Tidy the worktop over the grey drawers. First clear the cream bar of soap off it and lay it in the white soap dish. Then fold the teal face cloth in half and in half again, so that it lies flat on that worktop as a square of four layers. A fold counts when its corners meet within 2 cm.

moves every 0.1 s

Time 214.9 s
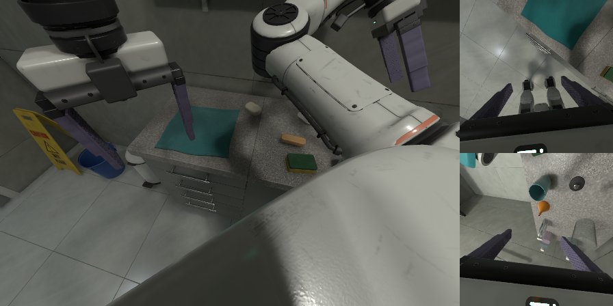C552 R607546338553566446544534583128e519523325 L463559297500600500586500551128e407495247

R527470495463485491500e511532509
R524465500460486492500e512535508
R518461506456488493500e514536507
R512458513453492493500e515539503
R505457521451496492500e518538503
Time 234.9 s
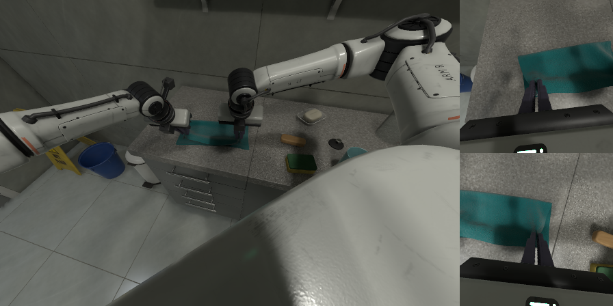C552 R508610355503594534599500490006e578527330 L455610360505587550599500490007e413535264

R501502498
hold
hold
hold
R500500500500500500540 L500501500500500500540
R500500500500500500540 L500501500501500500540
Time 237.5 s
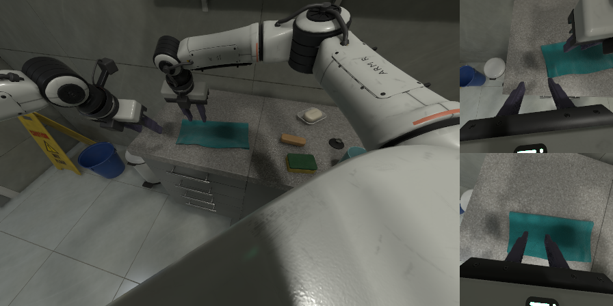C552 R464599369504594533599500490044e538524331 L429591344505586550599500490060e392523245

R453509518 L468490479
R461513517 L470492481e483495475
R480517513 L477495486
R497518508 L487497491
R504512504 L495498496
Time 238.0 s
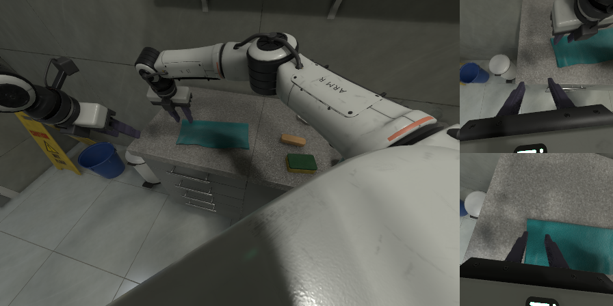C552 R452607375504594533599500490044e518532325 L417587336505586550599500490060e384522234

hold
hold
R500500501
L500500501
R500502500
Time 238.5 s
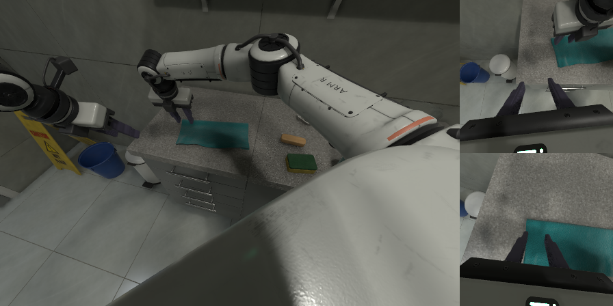C552 R452607376503594534599500490044e519532326 L417587336505587550599500490060e384522234

R500512498500499500500
R500522497500498500500
R501524498 L500501500
R501520498
R500511499
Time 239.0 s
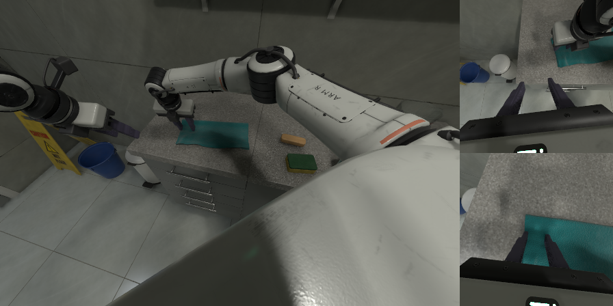C552 R452617375503594534600500492043e519537326 L417587336505587550599500490060e384522234

hold
hold
hold
R503502499500500500490
R507503499500500500490
R510503499499500500490
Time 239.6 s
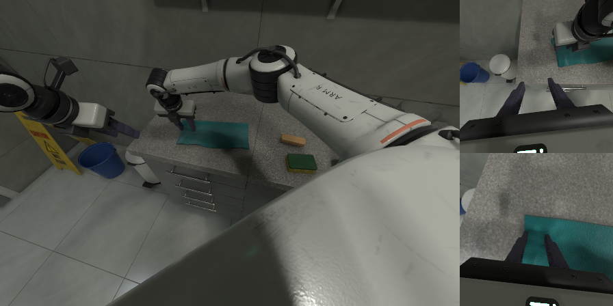C552 R453617374502594535600501492043e521537327 L417588336505587550599500490060e384522234

R510502499
R507502499499500499490
R503503499500500499490
R501503499500500500490
R501502500499500500490
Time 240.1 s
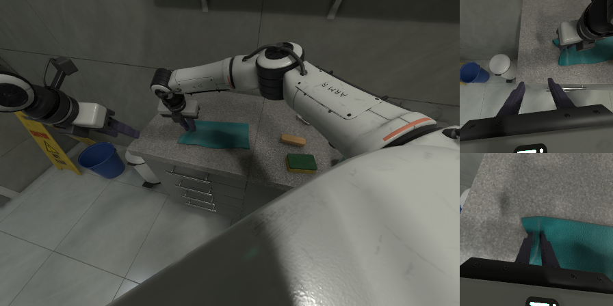C552 R456617374502594535600500492020e524536328 L417587336505587550599500490060e384522234

R500502500499500500490
R500503499500500500493
R500503499500500500494
R500503499499500500495
R500501499
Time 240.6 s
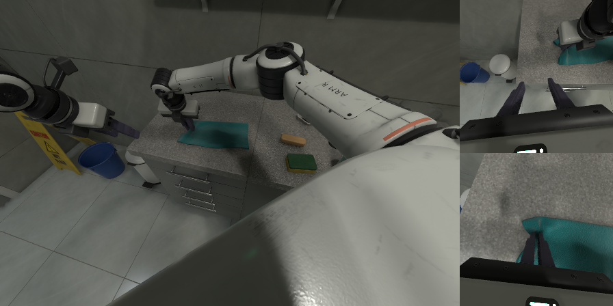C552 R456617374502594534600500492008e524536328 L417587336505587550599500490060e384522234

R503492499
R507481499500500501500
R513471499500500504500
R518467499500500508500
R523469499501500514500
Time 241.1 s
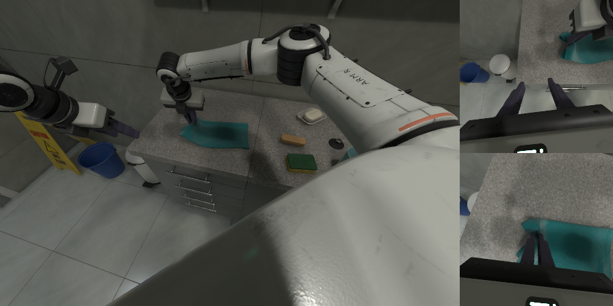C552 R462606374496594535599507492008e536529332 L417587336505587550599500490060e384522234

R527473498501500519500
R530478498501500522500
R532484497501500524500
R533490497501500525500
R534496497501500525500
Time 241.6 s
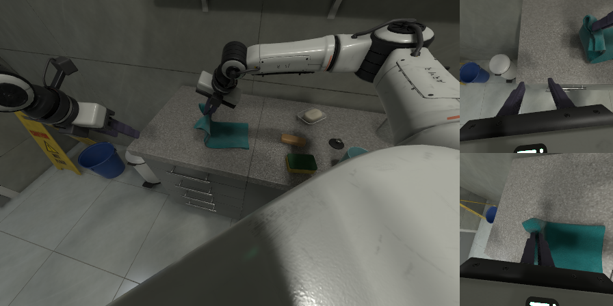C552 R478595372459583538588547493007e579530330 L417587336505587550599500490060e384522234

R535502497502500523500
R536507497502500520500
R535512496501500517500
R534517497501500513500
R532522498500500508500
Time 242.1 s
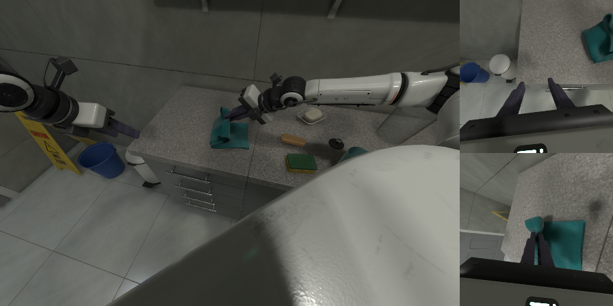C552 R498600371433562540566575495007e608538311 L417587336505587550599500490060e384522234

R528524498
R522522498500500501500
R515517499
R508509500
hold
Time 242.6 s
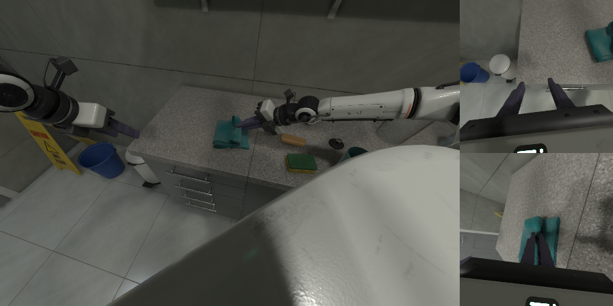C552 R509610370431560540564577495007e613539306 L417587336505587550599500490060e384522234

hold
hold
hold
R499500500500500500523
hold
hold
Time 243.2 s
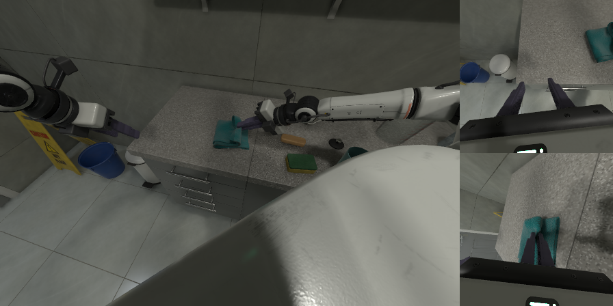C552 R508610370431561540564577495009e613539306 L417587336505587550599500490060e384522234

hold
hold
hold
R505499499
R514495499
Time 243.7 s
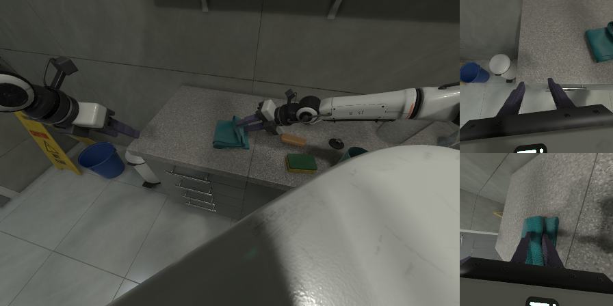C552 R510609370431560540564577494030e614538305 L417588336505587550599500490060e384522233

R523489498
R528484498500500499500
R526481497500499495500
R520480497499499489500
R516482498498500484500
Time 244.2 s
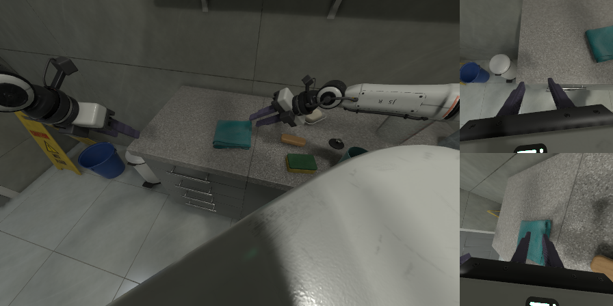C552 R523600368438568539572569494030e621536295 L417587336505587550599500490060e384522234

R514483500498500483500
R513483500499500483500
R512482500499500483500
R511481500499501486500
R511481500499501491500
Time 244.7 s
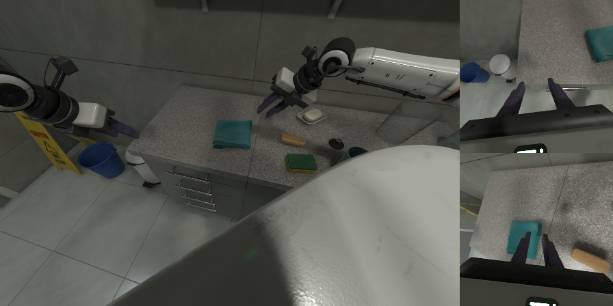C552 R530590368461584538589545493030e618535299 L417588336505587550599500490060e384522234

R508486499499500495500
R503494500
hold
hold
R500500500
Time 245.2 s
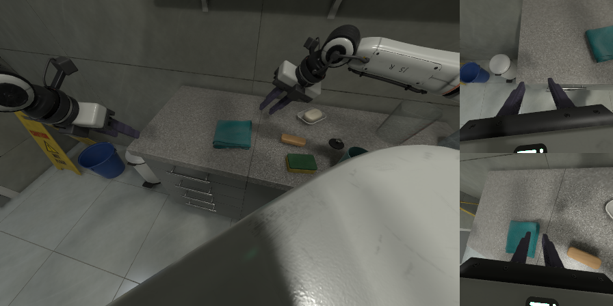C552 R532587368463585537590542492030e618535300 L417587336505587550599500490060e384522234

hold
hold
hold
hold
hold
